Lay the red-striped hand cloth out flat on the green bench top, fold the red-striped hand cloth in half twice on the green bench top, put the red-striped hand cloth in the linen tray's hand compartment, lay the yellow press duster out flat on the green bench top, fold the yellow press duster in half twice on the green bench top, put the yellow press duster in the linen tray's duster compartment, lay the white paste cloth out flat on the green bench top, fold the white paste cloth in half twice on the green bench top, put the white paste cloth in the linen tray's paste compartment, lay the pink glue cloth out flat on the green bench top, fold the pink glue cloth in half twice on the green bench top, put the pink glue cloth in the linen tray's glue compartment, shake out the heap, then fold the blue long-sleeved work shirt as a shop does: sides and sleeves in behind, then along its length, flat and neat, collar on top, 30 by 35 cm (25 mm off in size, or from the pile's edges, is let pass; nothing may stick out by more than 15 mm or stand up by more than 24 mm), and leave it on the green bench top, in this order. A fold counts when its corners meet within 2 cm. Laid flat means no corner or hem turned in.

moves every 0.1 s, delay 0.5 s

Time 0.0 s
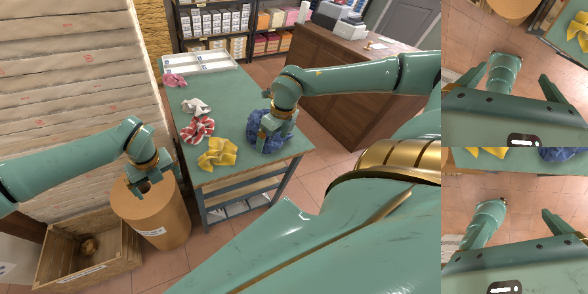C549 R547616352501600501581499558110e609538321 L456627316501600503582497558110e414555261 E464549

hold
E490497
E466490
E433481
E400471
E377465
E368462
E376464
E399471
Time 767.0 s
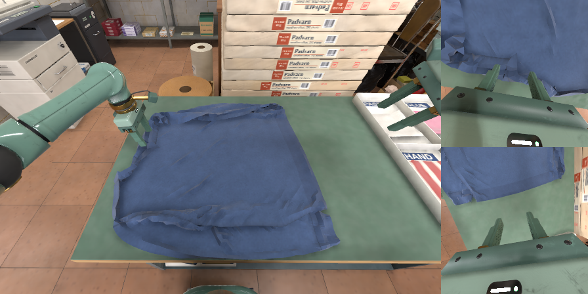C550 R599569328475593528500472596050e640545252 L441619359513599497498498400060e405566291 E500550

L500510499
L500510500
hold
L500501500
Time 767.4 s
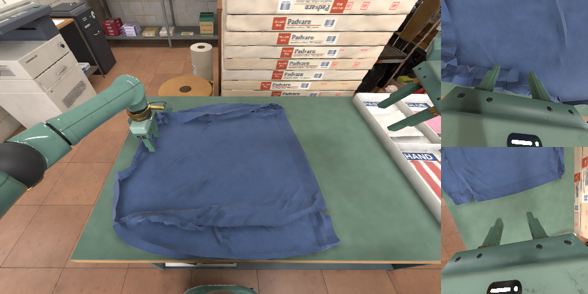C550 R599569328475593528500472596050e639545252 L445627360505600497498497400060e411569293 E500550

hold
L500500500500500501490
hold
L500500500500500500497
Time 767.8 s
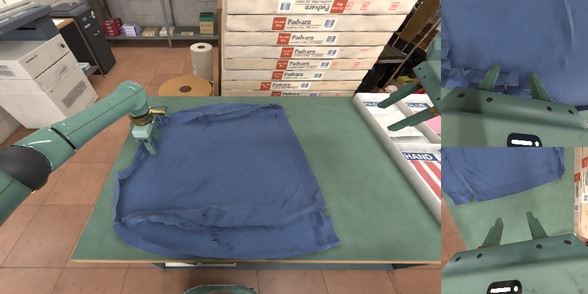C550 R599569328475593528500471596050e639545252 L445631360505600497498497400060e412571293 E500550

hold
hold
L500500499500500500490
hold
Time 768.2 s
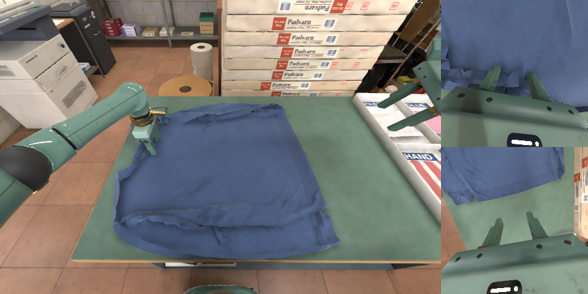C550 R599569328475593528500471596050e639545252 L445631360505600497498497400050e412571293 E500550

hold
L499500500500500500490
hold
hold
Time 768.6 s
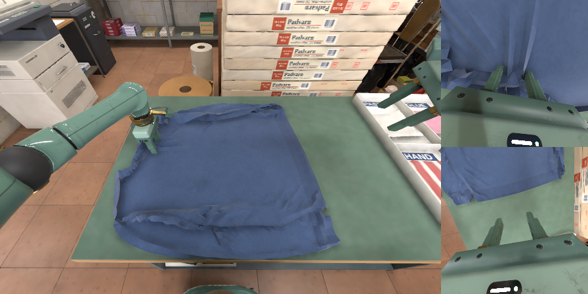C550 R599569328475593528500471596050e639545252 L445631360505600497498497400037e412571293 E500550

L500500500500500500490
hold
L500500499500500500497
hold
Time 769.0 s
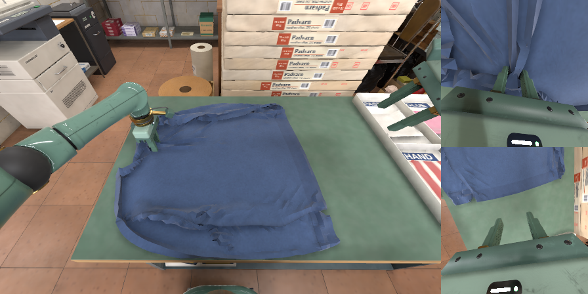C550 R599569328475593528500471596050e639545252 L445631360505600497498497400027e412571293 E500550

hold
L500500500500500500493
hold
hold
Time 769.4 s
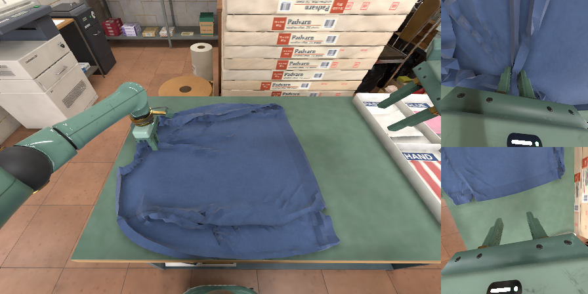C550 R599569328475593528500471596050e639545252 L445631360505600497498497400017e412571293 E500550

hold
hold
hold
hold
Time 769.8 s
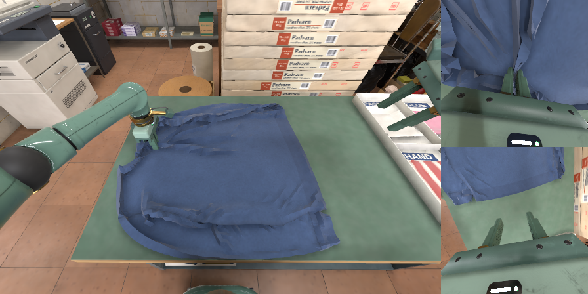C550 R599569328475593528500471596050e639545252 L445631360505600497498497400007e412571293 E500550

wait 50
L500500499501500500504
hold
L499500500500500500513
hold
hold
hold
hold
hold
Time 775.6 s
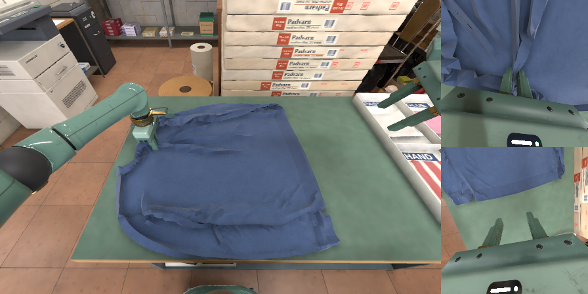C550 R599569328475593528500471596050e639545252 L445631360505600498498498400022e412571293 E500550

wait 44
L499500500500500500510
hold
hold
hold
L500500499500500500511
hold
hold
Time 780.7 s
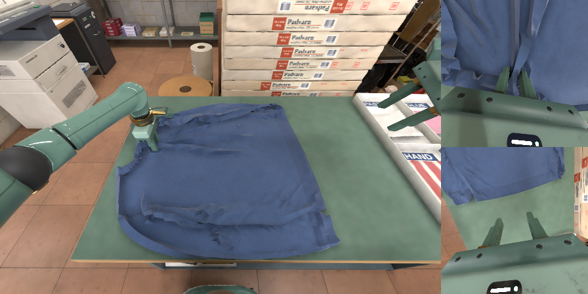C550 R599569328475593528500471596050e639545252 L444631360505600498498498400032e412571293 E500550

hold
L500500500500500500511
hold
hold
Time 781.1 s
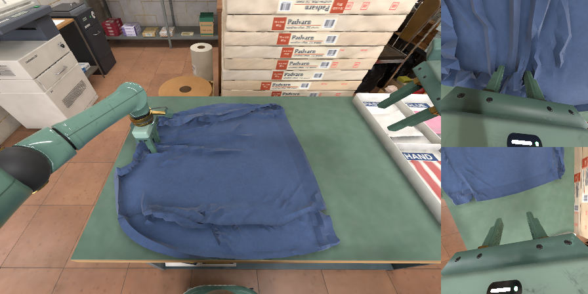C550 R599569328475593528500471596050e639545252 L444631360505600498498498400043e412571293 E500550

hold
L500500500500500500511
L500501500
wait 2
L499498499
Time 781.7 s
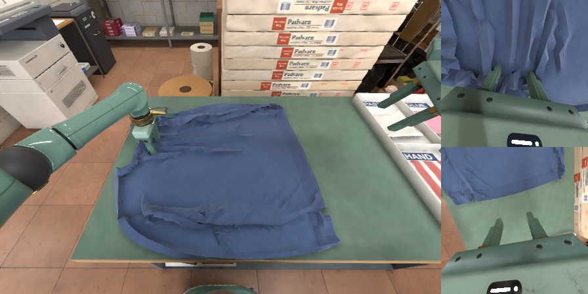C550 R599569328475593528500471596050e639545252 L444631360505600497498498400054e412571293 E500550

L498492499
L497488500
L497486500
L498489500
L499494500
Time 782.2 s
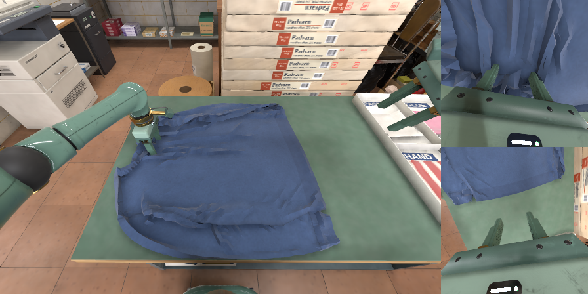C550 R599569328475593528500471596050e639545252 L444631360505600497498498400065e412571293 E500550

hold
hold
hold
L501500498500500500488
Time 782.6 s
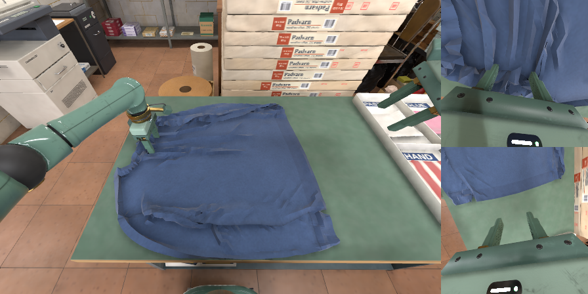C550 R599569328475593528500471596050e639545252 L443627360505600498498498400065e411569293 E500550

L502501497500500500477
L502501496
L502501497
L501504498
L501507499
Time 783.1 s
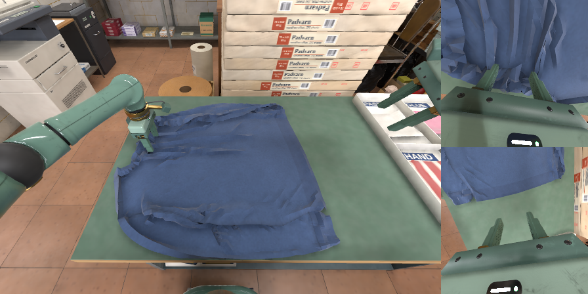C550 R599569328475593528500471596050e639545252 L443626360505600497498498400054e410568293 E500550

L500508500
L500507500
L500504500
hold
